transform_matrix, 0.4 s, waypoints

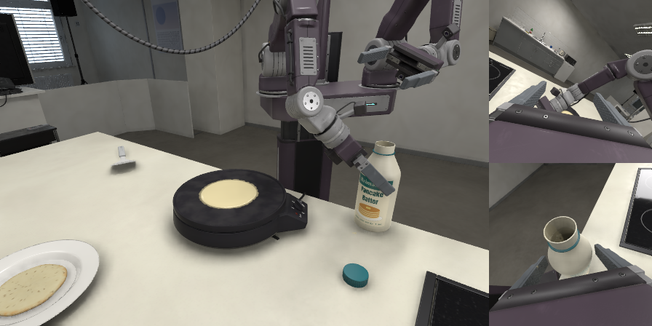R 447 -35 984, 13 69 -71, 98 -17 0, 110. L 392 -24 1228, 43 -90 -7, -82 -42 40, 110. Camera 1009 -428 1301, -91 11 -40, 14 99 -4
right matrix: 0.121 0.985 0.125 0.447 0.698 -0.174 0.695 -0.035 0.706 0.003 -0.708 0.984; gripper: 0.110
left matrix: 0.390 -0.816 0.427 0.392 0.113 -0.418 -0.901 -0.024 0.914 0.400 -0.071 1.228; gripper: 0.110

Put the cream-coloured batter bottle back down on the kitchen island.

right matrix: 0.120 0.985 0.123 0.438 0.698 -0.171 0.695 -0.084 0.706 0.002 -0.708 1.045
left matrix: 0.389 -0.816 0.428 0.392 0.113 -0.419 -0.901 -0.024 0.914 0.399 -0.071 1.228
